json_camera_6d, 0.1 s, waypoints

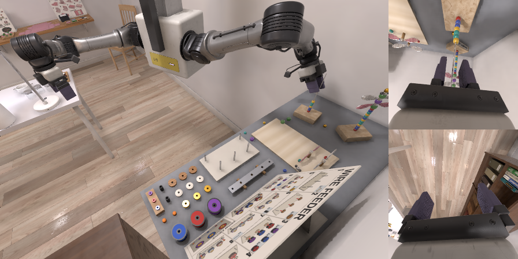R -519 -151 715, 10 68 72, 79 39 -48, 94. L 529 -179 776, 41 89 20, 83 -46 32, 29. Base. Camera 1450, -10 -68 -72
{"right": {"position": [-0.519, -0.151, 0.715], "rotation": [0.609, -0.616, 0.499, 0.787, 0.392, -0.477], "gripper": 0.094}, "left": {"position": [0.529, -0.179, 0.776], "rotation": [-0.374, -0.039, 0.926, 0.830, -0.460, 0.316], "gripper": 0.029}, "base": [0.000, 0.000, 0.000]}

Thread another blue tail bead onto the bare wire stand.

{"right": {"position": [-0.519, -0.151, 0.715], "rotation": [0.609, -0.616, 0.499, 0.787, 0.392, -0.476], "gripper": 0.094}, "left": {"position": [0.528, -0.180, 0.774], "rotation": [-0.380, -0.048, 0.924, 0.830, -0.457, 0.318], "gripper": 0.030}, "base": [0.000, 0.000, 0.001]}
